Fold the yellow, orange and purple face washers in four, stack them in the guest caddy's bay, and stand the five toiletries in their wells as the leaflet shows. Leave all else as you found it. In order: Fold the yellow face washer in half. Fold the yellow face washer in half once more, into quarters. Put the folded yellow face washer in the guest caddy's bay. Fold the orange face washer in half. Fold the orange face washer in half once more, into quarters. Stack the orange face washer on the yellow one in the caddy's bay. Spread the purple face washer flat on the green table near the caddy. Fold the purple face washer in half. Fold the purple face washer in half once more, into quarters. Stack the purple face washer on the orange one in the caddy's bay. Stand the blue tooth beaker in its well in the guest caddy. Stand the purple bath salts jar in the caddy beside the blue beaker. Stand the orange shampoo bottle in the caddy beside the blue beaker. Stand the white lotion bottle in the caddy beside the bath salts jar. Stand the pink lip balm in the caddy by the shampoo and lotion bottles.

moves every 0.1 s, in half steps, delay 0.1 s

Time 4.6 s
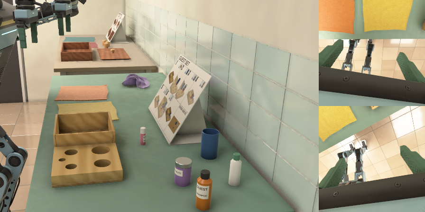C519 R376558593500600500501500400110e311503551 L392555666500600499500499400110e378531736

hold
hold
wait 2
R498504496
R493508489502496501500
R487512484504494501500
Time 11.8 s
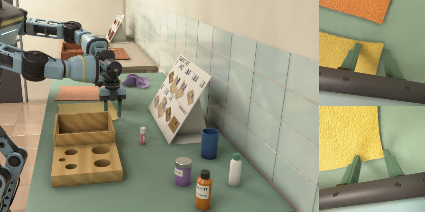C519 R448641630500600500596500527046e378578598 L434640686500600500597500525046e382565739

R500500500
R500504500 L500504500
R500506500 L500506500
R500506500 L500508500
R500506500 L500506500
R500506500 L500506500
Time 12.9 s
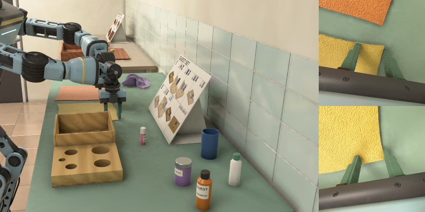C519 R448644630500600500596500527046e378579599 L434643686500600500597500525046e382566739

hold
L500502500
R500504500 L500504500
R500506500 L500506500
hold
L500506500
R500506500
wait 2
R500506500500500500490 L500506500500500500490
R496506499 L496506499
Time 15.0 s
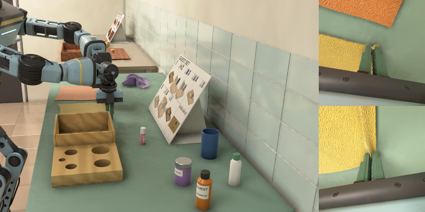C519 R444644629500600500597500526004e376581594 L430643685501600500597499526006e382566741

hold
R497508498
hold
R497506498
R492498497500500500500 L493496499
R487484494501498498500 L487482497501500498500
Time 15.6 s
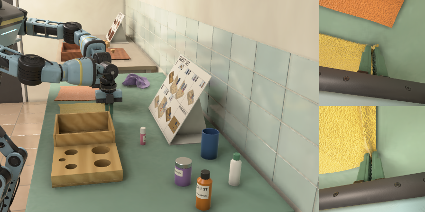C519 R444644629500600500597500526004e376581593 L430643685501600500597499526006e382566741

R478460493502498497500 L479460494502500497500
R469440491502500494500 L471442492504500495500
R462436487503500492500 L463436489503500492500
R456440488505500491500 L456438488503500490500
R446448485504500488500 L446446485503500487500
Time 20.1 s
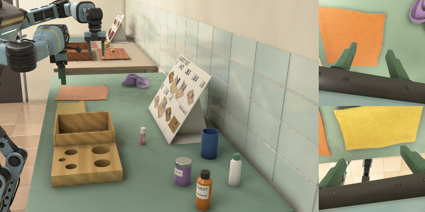C519 R388608653502600498533498406110e374565578 L413596748502600500600498501060e355539799

R495498509 L508498519
R499500502502502501500
R500500500 L500500500
hold
R502502501500500500473
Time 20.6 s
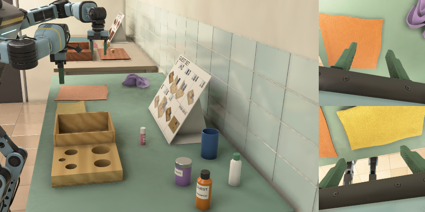C519 R387608655500600500526500403110e375563580 L414596752500600500600500500060e354540800

R504512508
R506526515500500500460
R510548529501500498464
R516568538501500498470
R518576542
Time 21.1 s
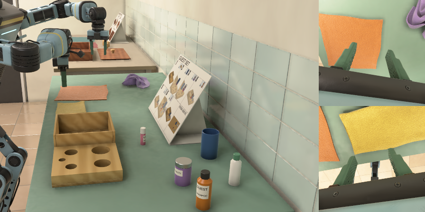C519 R389616659500600500526500403057e376566583 L414596752500600500600500500060e354540800

R516576541500502500500
R510568533
R504560521e501524521
R500554513
R499546507
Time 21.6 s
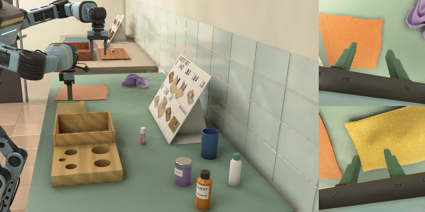C519 R392635668500600500525500403048e377576592 L414596752500600500600500500060e354540800

R498532506
R499520504
R499512502
R500504500
hold
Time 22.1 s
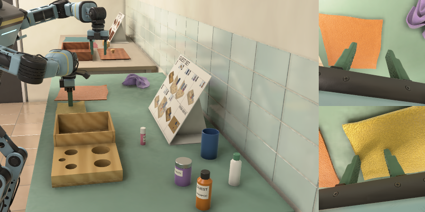C519 R391641669500600500525500403048e376580594 L414596752500600500600500500060e354540800

hold
R501502498
R501508498
R500512500
R500512500
R501510498500500500490
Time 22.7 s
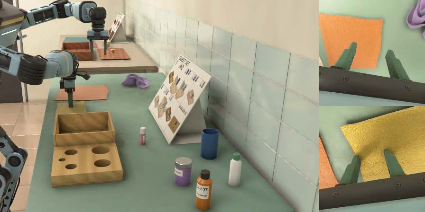C519 R392643669500600500525500403048e376581594 L414596752500600500600500500060e354540800

R502506494
R502506491500500500490
R502506488500500500490
R503506487500500500490
R502506488500500500490
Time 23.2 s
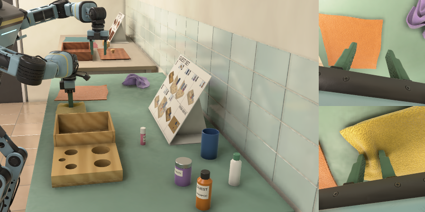C519 R392643667501600500525500403026e376581592 L414596752500600500600500500060e354540800

R503506490500500500490
R502506491499500502491
R501506493499500502492
R501506493500500500494
R501506493500500500494
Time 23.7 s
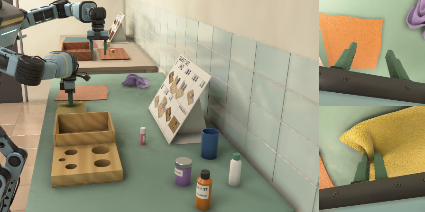C519 R393643666500600500525500403010e375581591 L414596752500600500600500500060e354540800

R501506496499500502495
R500506497
hold
hold
R501492496500500500500
R500478490502500501500
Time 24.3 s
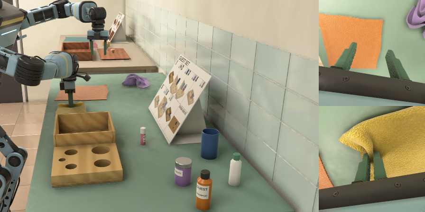C519 R393643665500600500525500403009e375581590 L414596752500600500600500500060e354540800

R502458484504500501500
R506438477506500502500
R508430468509500505500
R509432459513500506500
R514444447518500506500
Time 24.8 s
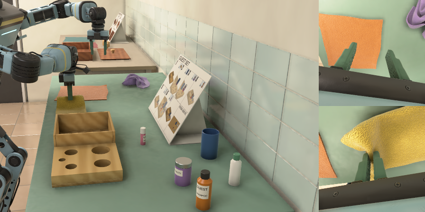C519 R394630660499600505525505403008e374576582 L414595752500600500600500500060e354540800

R517460437522500507500e461484421
R521484432525500507500
R521508432526500505500
R517530437522500507500
R515538448518500506500
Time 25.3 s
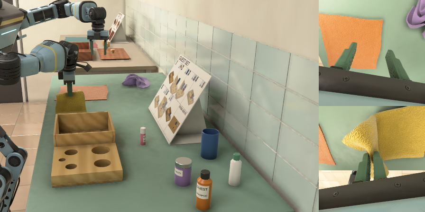C519 R398623643493596526525527407008e362574563 L414596752500600500600500500060e354540800

R511542460513500503500
R509542469507502501500
R507532478504502501500
R503520487504500501500
R501510493
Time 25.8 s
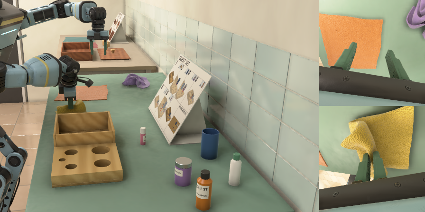C519 R401633632491593536523538410008e354579555 L414596752500600500600500500060e354540800

hold
hold
hold
R501500498500500500514
R502500497500500500535
R503498492
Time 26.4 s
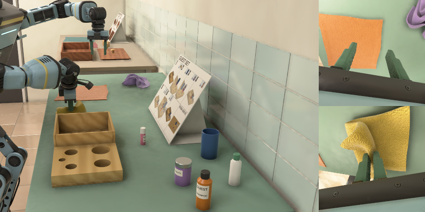C519 R401634631490592537524539411018e353579555 L414596752500600500600500500060e354540800

R503494490500500500525
R502484488
R500470490497500500534
R493456499487500497500
R481452511477502494536e521466509
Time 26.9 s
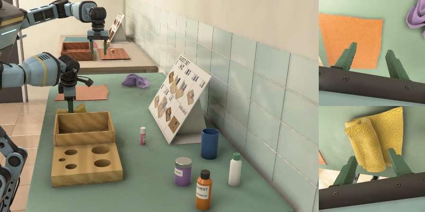C519 R402629629491593535523537410071e353578554 L414596752500600500600500500060e354540800

R469460524463504491500e537464527
R462472529455506490500e549470544
R470482525462506490500
R480490515474504495500
R489496507487502497500
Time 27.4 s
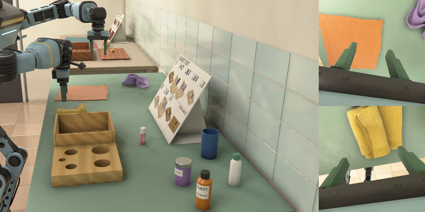C519 R394621635499600504521504402100e362570561 L414596752500600500600500500060e354540800

R496498502496500499500
hold
hold
R510506503496500499495
R522510505491500498490
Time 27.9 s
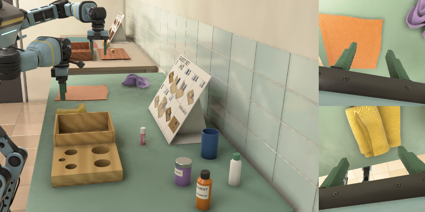C519 R393620635500600499521499402100e365569564 L414596752500600500600500500060e354540800

R537514509482498496500
R549520509474500495500
R555524511472500493500
R554526509475500493500
R542528505481500495500
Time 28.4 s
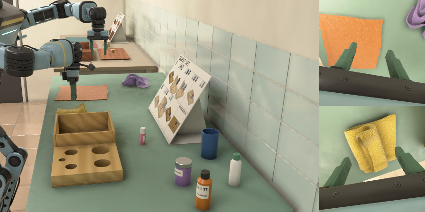C519 R405626637504598479521479404090e372569576 L414596752500600500600500500060e354540800

R526530500487500497497
R512534497
R505532497
R501524496e498504499
R500516497
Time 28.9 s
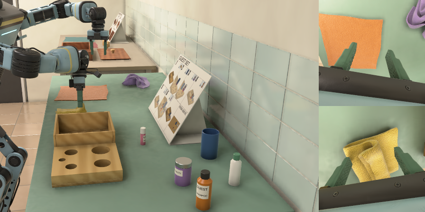C519 R411634637505596471520471406087e375572583 L414596752500600500600500500060e354540800

hold
hold
R500500500
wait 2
R499500494
R498500486498500499500
R498498473
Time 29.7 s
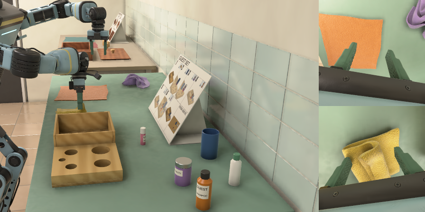C519 R411635636505596471520471406087e375572583 L414596752500600500600500500060e354540800

R497498465
R497496459501500498500
R496496456
R493494454
R492494453
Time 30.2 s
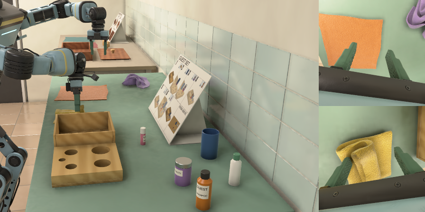C519 R410635627507596471520471406087e371571574 L414596752500600500600500500060e354540800

R492492453
R493492451500500500505
R493490454e477484461
R491484463504500501508
R485466483513500503500
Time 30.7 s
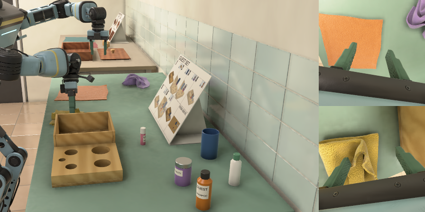C519 R407632614507596472520471406092e364569563 L414596752500600500600500500060e354540800

R477450510521500506500
R468452541523500506500
R462464567523500506504
R460480583521500506500
R460492586516500505500e522504527
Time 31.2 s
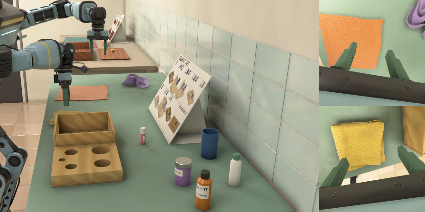C519 R400622619503599489521489403100e361566558 L414595752500600500600500500060e354540800

R468498566513500503500
R479498542509500502500
R489500520
hold
R500500500
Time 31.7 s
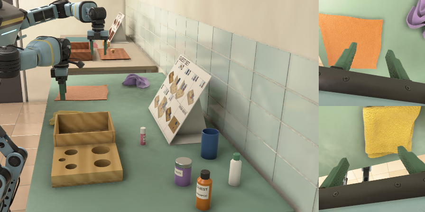C519 R393620635501600499521499402100e365567563 L414596752500600500600500500060e354540800

R500500500
R501502498500500500462
R508512496502506501500
R516528492502512501500
R523546490500514500500
R524560489500516500500
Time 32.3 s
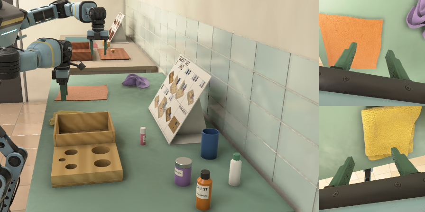C519 R395623634500600500517500401069e364569563 L414596752500600500600500500060e354540800

R516560492500512500500
R508552496
R503538500
R500524500e500504500
R500512500
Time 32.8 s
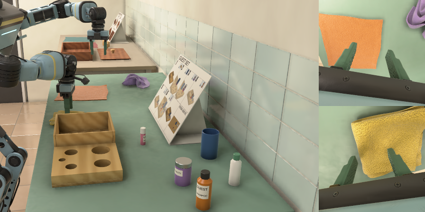C519 R399637632500600500508500400062e363576564 L414596752500600500600500500060e354540800

hold
hold
hold
R500504500
R500508500
R500512500
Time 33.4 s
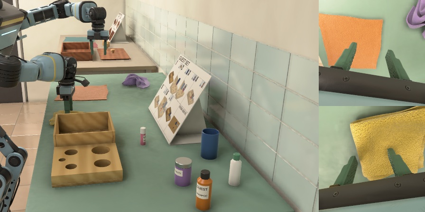C519 R399639632500600500508500400062e363576564 L414595752500600500600500500060e354540800

R500512500
R500508497500500500487
R501504493
R502502488502500501490
R501504486502500501490
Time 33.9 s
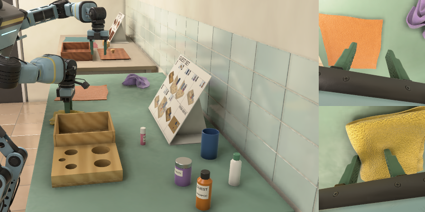C519 R399641632500600500508500400049e363577564 L414596752500600500600500500060e354540800

R501504486500502500490
R501504486500502500490
R502504488500500500490
R500504490500500500490
R500506490500500500490
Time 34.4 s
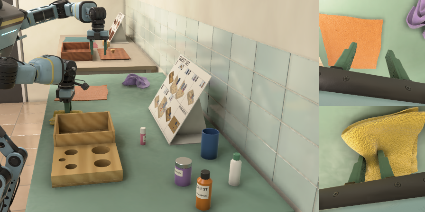C519 R399641628500600501508501400025e361576562 L414596752500600500600500500060e354540800

R499506492500500500490
R499504494500500500491
R501504496500500500492
R500506497499500502493
R500506497499500502493
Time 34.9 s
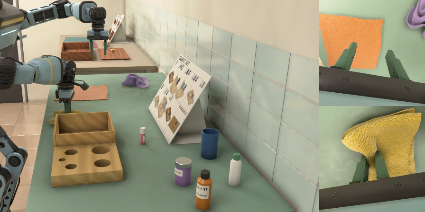C519 R399641627500600501508501400015e360576561 L414596752500600500600500500060e354540800

R500504497500500500493
R501498498
R501486496
R503468490
R507438485
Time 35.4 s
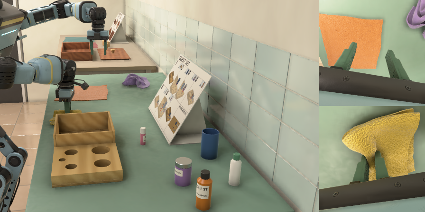C519 R399640627500600501508501400013e360576560 L414596752500600500600500500060e354540800

R509414482
R510402477
R511398473e496450486
R516400464e492450484
R521406458500498500500e490456484
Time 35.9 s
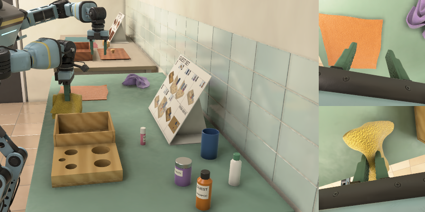C519 R401618621500600501508501400013e359566556 L414595752500600500600500500060e354540800

R524418447
R528428438500496500500
R534452425499496502500
R541474415499496502500
R545492408500494500500
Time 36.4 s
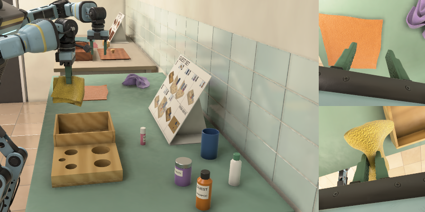C519 R409597605500600501511501401013e355557552 L414595752500600500600500500060e354540800

R546498404498494499500
R544500402498494499500e486492489
R545500401498494499500
R547500402498494499500
R546504404498494499500
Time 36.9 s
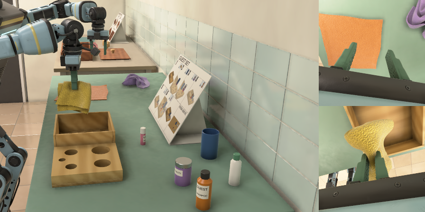C519 R421595579499600501516501401013e351555549 L414595752500600500600500500060e354540800

R545502408
R540500417498496499500
R530500437498496499500
R520502462
R511502483498498499500
